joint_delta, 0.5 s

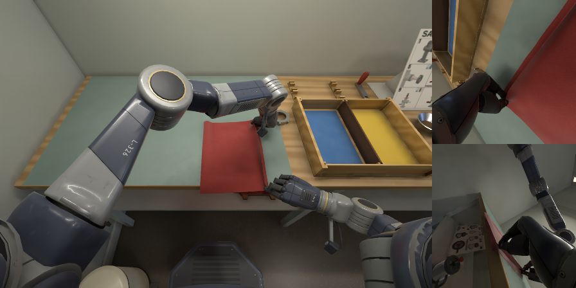R joints 107 69 -137 107 162 -46 -153, 318 -165 880, 53 54 -66, 0 77 63, 0, tips 13 43 125, 17 49 125, 7 45 63, -10 43 56, -22 42 51. L joints -25 89 -120 35 99 -53 -42, 585 -152 884, 46 45 -76, 0 86 51, 0, tips 12 -44 123, 17 -51 126, 6 -45 62, -11 -43 56, -22 -42 51. Torso joints 579. Base. Head 0 55. Camera 105 -2 1430, 57 0 -82, 0 -100 0

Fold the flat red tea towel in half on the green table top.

R502468501450517437494500t506535483i506469481m500500501r500500500l501499501 L465487495452494471486501t507470484i507533481m500501501r500500500l501501501
